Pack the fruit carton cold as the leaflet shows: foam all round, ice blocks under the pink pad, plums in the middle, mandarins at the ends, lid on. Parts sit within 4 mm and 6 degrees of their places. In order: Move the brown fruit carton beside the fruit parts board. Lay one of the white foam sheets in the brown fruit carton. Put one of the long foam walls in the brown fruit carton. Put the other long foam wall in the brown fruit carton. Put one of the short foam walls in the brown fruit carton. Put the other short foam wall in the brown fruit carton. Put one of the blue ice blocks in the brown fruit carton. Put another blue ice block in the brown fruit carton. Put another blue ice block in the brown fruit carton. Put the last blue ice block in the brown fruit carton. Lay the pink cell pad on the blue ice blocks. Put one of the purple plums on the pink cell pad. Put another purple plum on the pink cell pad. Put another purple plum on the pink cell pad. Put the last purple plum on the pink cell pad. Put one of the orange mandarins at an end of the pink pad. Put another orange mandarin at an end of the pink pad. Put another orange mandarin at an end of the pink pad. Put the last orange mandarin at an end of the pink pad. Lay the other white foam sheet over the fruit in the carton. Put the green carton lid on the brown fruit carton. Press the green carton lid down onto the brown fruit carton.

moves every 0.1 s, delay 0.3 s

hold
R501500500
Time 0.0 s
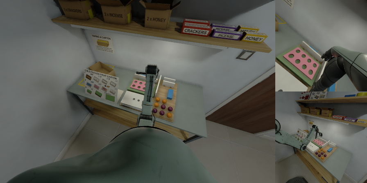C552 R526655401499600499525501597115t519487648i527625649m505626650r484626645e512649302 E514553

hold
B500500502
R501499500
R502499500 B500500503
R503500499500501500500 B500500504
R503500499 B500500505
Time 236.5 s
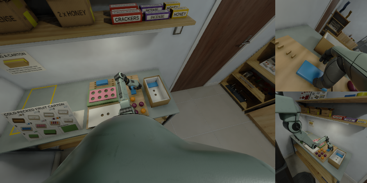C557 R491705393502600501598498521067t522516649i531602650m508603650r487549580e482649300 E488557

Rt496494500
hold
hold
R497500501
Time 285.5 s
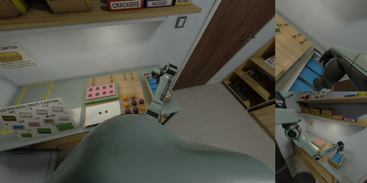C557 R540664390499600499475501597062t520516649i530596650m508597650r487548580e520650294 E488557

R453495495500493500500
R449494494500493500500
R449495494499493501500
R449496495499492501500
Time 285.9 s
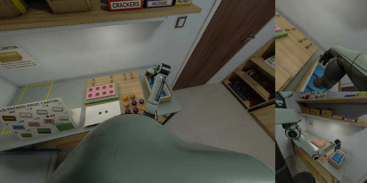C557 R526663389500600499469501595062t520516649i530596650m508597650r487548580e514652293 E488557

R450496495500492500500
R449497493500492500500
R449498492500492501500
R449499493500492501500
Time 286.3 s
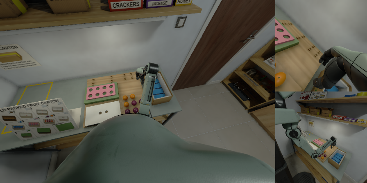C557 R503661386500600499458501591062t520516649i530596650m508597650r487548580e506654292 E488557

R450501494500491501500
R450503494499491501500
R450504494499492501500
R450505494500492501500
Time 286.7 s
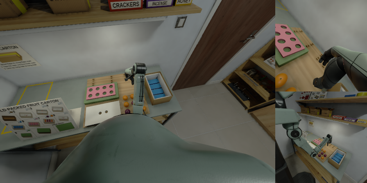C557 R481660383501600499448501585062t520516649i530596650m508597650r487548580e498655291 E488557

R450505493501491501500
R450505492500491501500
R451505493500491500500
R450505494500491500500
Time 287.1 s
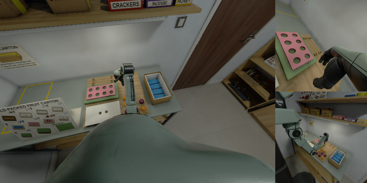C557 R458662381501600498437502578062t520516649i530596650m508597650r487548580e490655291 E488557

R450505494500491501500
R450505494500491501500
R453505493501492501500
R458506494501493501500
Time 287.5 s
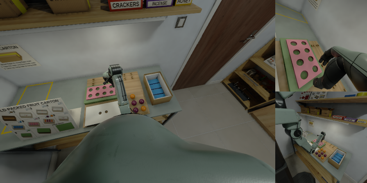C557 R436664378501600498427502568062t520516649i530596650m508597650r487548580e482653291 E488557

R470512496500495501500
R483518497500497501500
R493517499
R499512500
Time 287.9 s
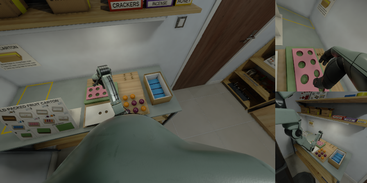C557 R415667375502600499419502558062t520516649i530596650m508597650r487548580e474651293 E488557

R501506500
hold
R500500500
hold
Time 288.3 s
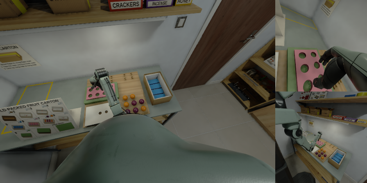C557 R410673374501600499417502556062t520516649i530596650m508597650r487548580e473652291 E488557

hold
Rt500497501i499504501m500494498
Rt500489501i496514501m499475485
Rt500479500i494521500m499460463
Rt500477498i491519498m500465452
Rt500482498i493515497m501482461
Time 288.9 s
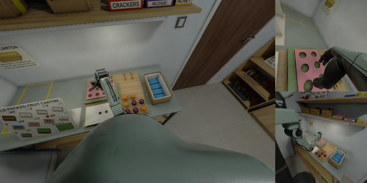C557 R410674374501600499417501556062t520515649i530597651m508595650r487548580e473652291 E488557

Rm501495476
hold
Rm500500495
Rm500500498
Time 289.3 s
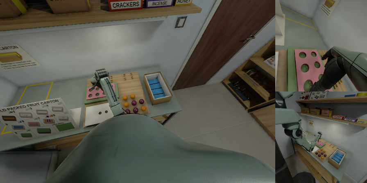C557 R410674374501600499417501556077t519490648i521621650m507553601r487548580e474652291 E488557

hold
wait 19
R500503500t500507501i499493501
R499507500t500510501i499489501
R499509499t500512501i500487501
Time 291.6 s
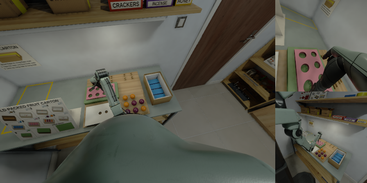C557 R410674374501600499417501556082t519487648i520625648m508552590r487548580e473652291 E488557

R499508499t500511500i500489500
R500508500t500511500i500490500
R501509500t500511500i500494500
R501510499t500505500i500494500
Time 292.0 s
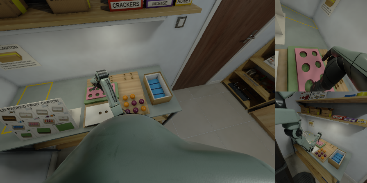C557 R410677374501600499417501556064t520499649i519612650m508552590r487548580e474652290 E488557

R500509499t500504500i500495500
R500509499t500499500i500498500
R500509500t500508500i501491500m500500498r500500499
R500509500501500501500t500501500i500499500m500500499r500501500
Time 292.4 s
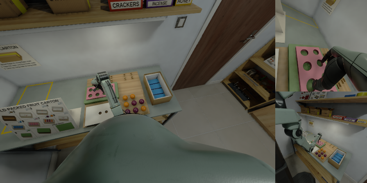C557 R410681374501600499417501556049t520509649i519603650m508552590r487548580e474653289 E488557

R501509500t500502500i500497500r500501500
R501509500i500503500m500500501r500500501
R500508500i500502500
hold
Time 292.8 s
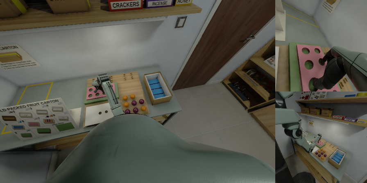C557 R410685374500600499417500556042t520513649i520597650m508552589r487549579e475654287 E488557

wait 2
Rt500504500i500496500
Rt500505500i500495500
Ri500495500
Rt500505500i500495500
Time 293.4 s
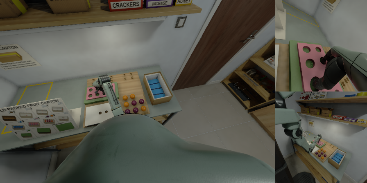C557 R410687374500600499417500556044t520512649i520600650m508552590r487548580e476655286 E488557

R499501500t500505500
hold
Rt500500499i499500500
R500501500t500506499i500493499m500500499r500500499
Rt501515498i502485498m500500496r500500496
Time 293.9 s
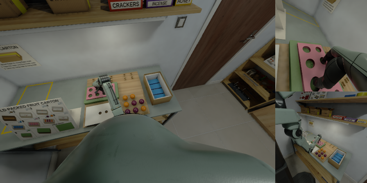C557 R410687374500600499417501556036t519517649i520592650m508552590r487548580e475655286 E488557

Rt502522497i503478496
Rt501516498i501486498m500500496r500500496
Rt500507500i500494500m500500496r500500497
Rt500498501i499503501m500500496r500500497
Rt500497500m500500496r500500497
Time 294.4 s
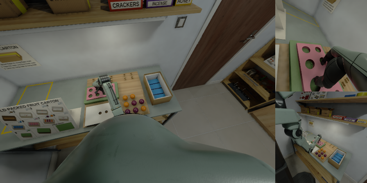C557 R410687374500600499417500556026t520523648i521585649m508552586r487548577e476655286 E488557

Rt500497500i500503500m500500499r500501499
Rt500501500i500497500m500500502r500501501
Rt500507499i501492498m500500502r500501501
Rt501513498i502487497m500501499r500501498
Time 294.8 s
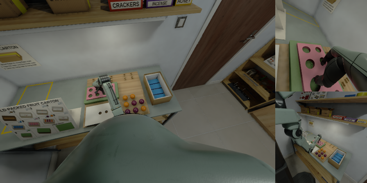C557 R410687374500600499417500556025t520524649i520585650m508552581r487549573e476655286 E488557

Rt501513498m500500497r500501497
R500498500t501516498i502487498m500500496r500501497
R499493501t501516497i501488498m500500497r500501497
R500487501i501487497m500501497r500501497
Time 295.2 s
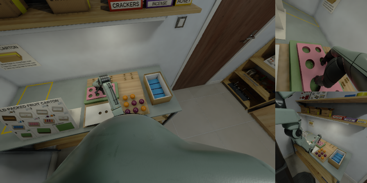C557 R410687374500600499417500556024t520524648i520583649m508553581r487550572e476655286 E488557

R501480500i502486497
R505476500500501500500
R510475501499503500500
R521477502499507500500
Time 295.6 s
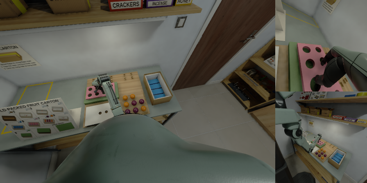C557 R410683374500600500417500556023t520526648i520584650m508553577r487551569e475654287 E488557

R535480504500511500500
R543484503500514500500
R547486503500516500500
R548485504499516499500
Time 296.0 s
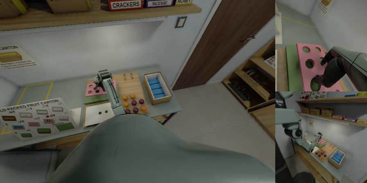C557 R417673374500600499422500563023t520526648i520584650m508554577r487551568e476654288 E488557

R548484505499516499500
R548485505500516499500
R550487504500516499500
R551490503499517499500
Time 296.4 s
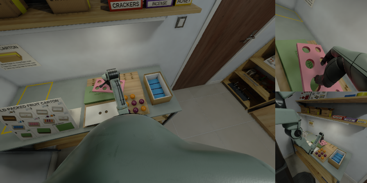C557 R438666376499600500439500579023t520526648i520584650m508553577r487551568e482656286 E488557

R551493504499517499500
R550495505500516499500
R550497505500516499500
R551499505500517499500
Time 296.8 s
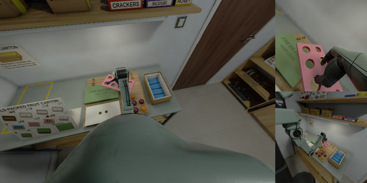C557 R460660378499600500461500592023t520526648i520584650m508553577r487551568e488657285 E488557

R552500504500517499500
R552500504500516499500
R550500504500516499500
R550500505500517499500
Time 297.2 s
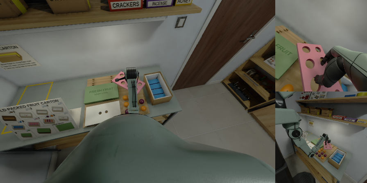C557 R483659379499600500485500599023t520526648i520584650m508553577r487551568e494658284 E488557

R550499505500516499500
R551499505500516499500
R551500505500517499500
R550500505500517500500
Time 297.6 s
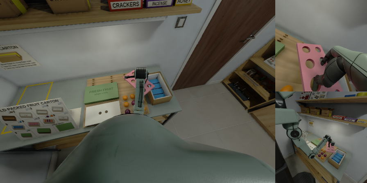C557 R505659381499600500510500600023t520526648i520584650m508553577r487551568e499658284 E488557

R549500504500516499500
R546500504500515499500
R542502503500514499500
R535506503500512499500
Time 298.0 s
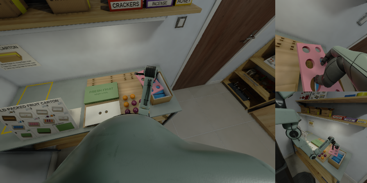C557 R527659383498600500534500594023t520526648i520584650m508553577r487551568e505656287 E488557

R525513502501508499500
R514516500501505499500
R505515500500502499500
R501509500
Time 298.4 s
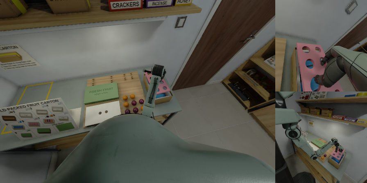C557 R545661384499600500552500586023t520526648i520584650m508554577r487551568e510655289 E488557

R500504500t502514498i501486497m500501499r500500499
hold
hold
hold
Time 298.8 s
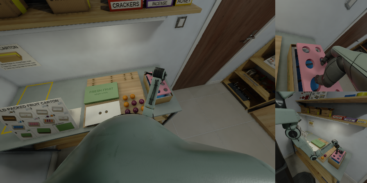C557 R547666384499600501554500584023t520526648i520584650m508554577r487551568e511656287 E488557

R499504500
R500509499
R500512499
R500512499
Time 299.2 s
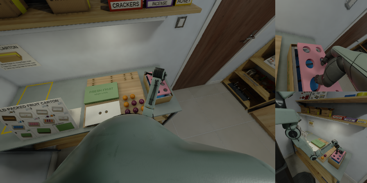C557 R547666384499600501554500584024t520526649i520584650m508554576r487551567e510656287 E488557

R500511500
R500509500
R500505500
R500502500
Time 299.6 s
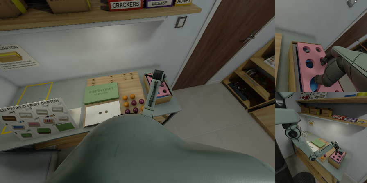C557 R547671384499600501554500584024t520526649i520584650m508554576r487551567e510657284 E488557

hold
hold
R500499498499499500500
R501499497498499500500
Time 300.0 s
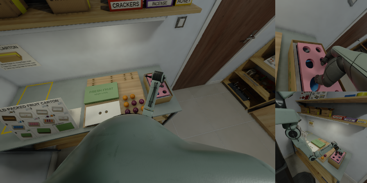C557 R547673384499600501554500584024t520526649i520584650m508554576r487551567e509657283 E488557

R501500499498499500500
R501501500498500500500
R500502500
R499503501
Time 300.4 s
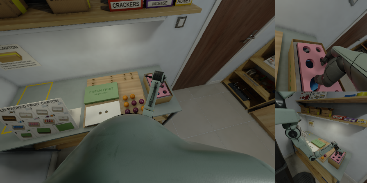C557 R548673383499600499553501585024t520526649i520584650m508554576r487551567e510657284 E488557

R499505501
R500506500501500500500
R500507500
R500508499501500500500
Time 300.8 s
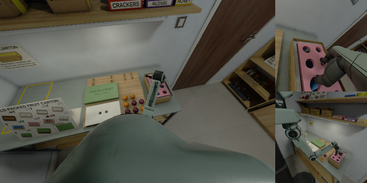C557 R547675383499600497553502585024t520526649i520584650m508554576r487551567e510657284 E488557

R500507499501500500500t500514497
R501506500502500500500
hold
R500501500
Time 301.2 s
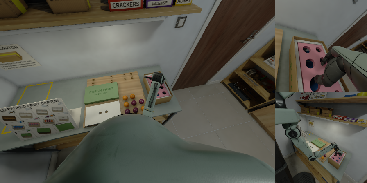C557 R547678383499600499553502585024t520526649i520584650m508554576r487551567e509658282 E488557

hold
hold
R499503500
R499506500
R500508501500500501500
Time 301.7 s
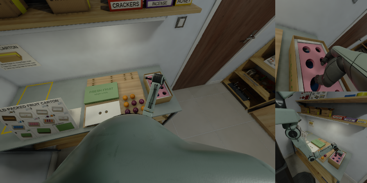C557 R548679383499600500553500585024t520526649i520584650m508554576r487551567e509658281 E488557

R500510501
R500512500500501500500
R500512499
R500511500
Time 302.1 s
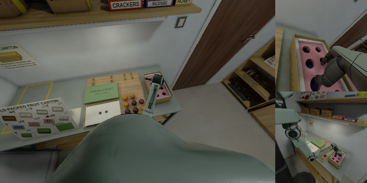C557 R547682384499600500553501585024t520526649i520584650m508554576r487551567e509659280 E488557

R500510500
R500508500
R500505500
hold
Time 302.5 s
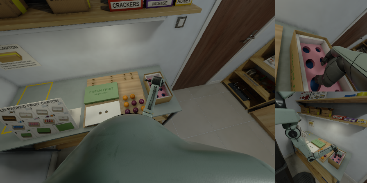C557 R547687384499600500554501584024t520526649i520584650m508554576r487551567e508659279 E488557

hold
R500500500
hold
Rt501510498i502489498
Rt500504499i500496499
Rt500499500i500501500
hold
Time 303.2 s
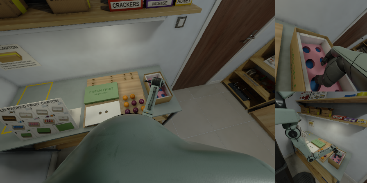C557 R547689384499600500554501584024t520526649i520584650m508554576r487551567e508660278 E488557

Rt500499500i500501500
Rt500499500i500501500
Rt500497500i500503500
Rt500493500i500507500m500499504r500499504
Rt500490500i500512500m500498508r500498506
Rt500494500i500508500m500498509r500499507
Ri500503500m500499508r500499507
Rm500500506r500499506
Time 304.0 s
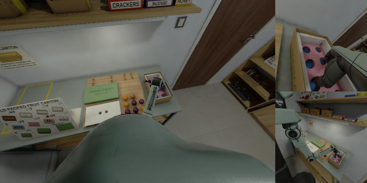C557 R547689384499600500554501584033t519520649i520591650m508554578r487551569e508660278 E488557

Rr500499505
hold
Rm500500501
hold
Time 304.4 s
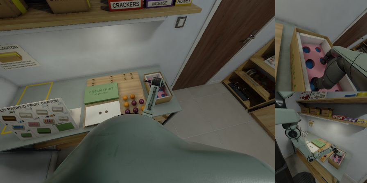C557 R547689384499600500554501584040t519515649i520596650m508552588r487549578e508660278 E488557

hold
R500498500
R500492500e500493501
R500484500e500484500
R500477500e500479501
R500474499e501479502
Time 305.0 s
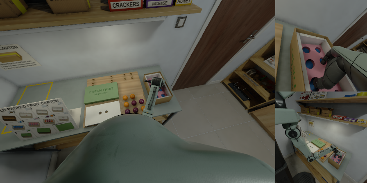C557 R547689384499600500554501584039t519515649i520596650m508552589r487549580e508660278 E488557

R500476500e501480502
R500479500e500480501
R500482500e500480500
R500483500e500480500
